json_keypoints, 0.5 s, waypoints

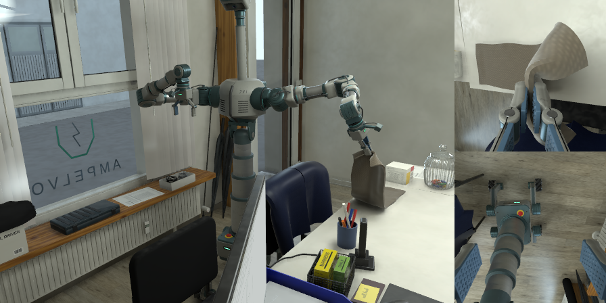R 361 -130 1174, 0 0 -100, 0 -100 0, 96. L 218 732 1048, -38 33 -87, 86 -22 -46, 4. Base. Camera 1949 1033 1539, -83 -48 -27, -49 87 -4
{"right": {"points": [360.7, -129.5, 1294.0, 360.7, -71.6, 1173.9, 360.8, -187.6, 1174.1]}, "left": {"points": [263.4, 692.8, 1151.7, 228.3, 729.3, 1042.3, 207.6, 734.5, 1053.3]}, "base": [0.0, 0.0, 0.000]}

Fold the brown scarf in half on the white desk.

{"right": {"points": [360.6, -129.6, 1294.0, 360.6, -71.7, 1173.9, 360.7, -187.7, 1174.0]}, "left": {"points": [314.9, 683.4, 1074.4, 284.8, 720.7, 963.9, 266.9, 724.7, 971.9]}, "base": [0.1, 0.0, 0.000]}
